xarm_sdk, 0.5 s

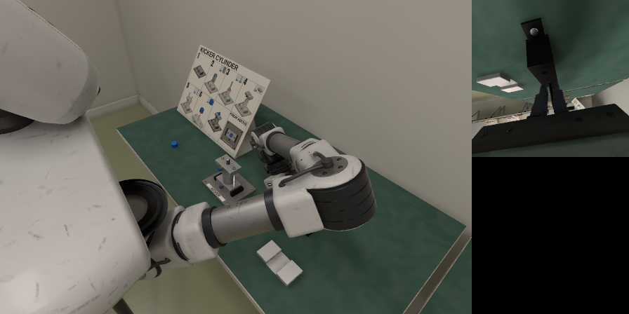R 645 -37 63, 6 -71 -71, 100 9 0, 12. Base. Camera 231 -327 669, 42 62 -66, 83 -55 1
arm.set_servo_cartesian([644.8, -36.8, 62.7, -179.7, 45.2, 95.6])
arm.set_gripper_position(89)
base.move(0.0, 0.0, 0.0)

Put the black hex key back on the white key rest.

arm.set_servo_cartesian([644.4, -36.9, 65.7, -179.7, 45.1, 95.6])
arm.set_gripper_position(0)
base.move(-0.2, 0.2, 0.0)
